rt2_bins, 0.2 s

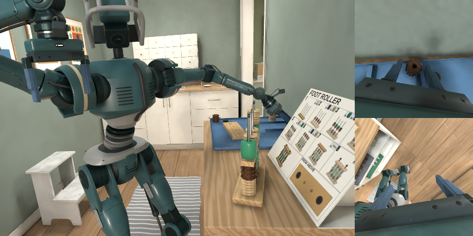R 259 -326 345, 0 0 -100, 0 -100 0, 110. L 457 707 53, 69 25 -68, 34 -94 0, 58. Base. Camera 841 -560 408, -66 71 -25, 74 67 -7

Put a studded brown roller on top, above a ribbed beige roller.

0 128 128 128 128 128 128 0 130 128 121 128 128 128 120 128 128 128
